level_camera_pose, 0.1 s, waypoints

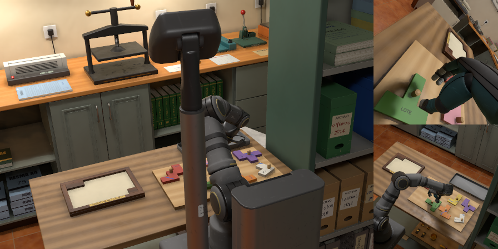R 47 914 1508, 0 100 0, -98 0 -18, 41, tips 13 12 104, 17 66 105, 4 66 105. Base. Camera 1851, -2 44 90, 100 5 0
R512729627500600500402500482041t500500500i500500500m500500500 B500500500

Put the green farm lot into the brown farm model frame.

R512733626500600500402500483042t500499500i500499500
